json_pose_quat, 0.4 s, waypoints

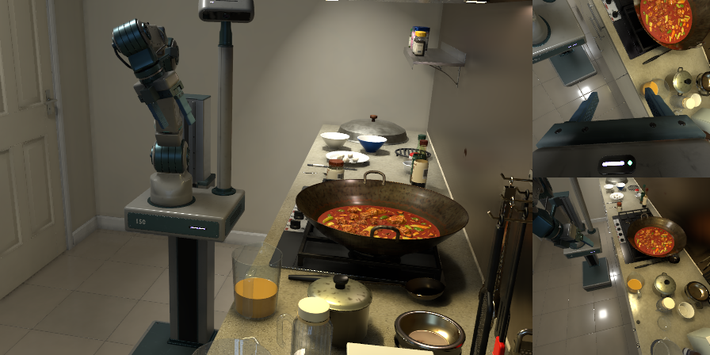R 490 184 413, -27 36 -89, 37 89 25, 82. Camera 1737 652 691, -94 -18 -30, -20 98 3
{"arm": {"position": [0.490, 0.184, 0.413], "rotation": [0.171, -0.167, -0.958, -0.159], "gripper": 0.082}}

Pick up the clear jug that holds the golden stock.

{"arm": {"position": [0.555, 0.227, 0.345], "rotation": [0.276, -0.269, -0.885, -0.262], "gripper": 0.058}}
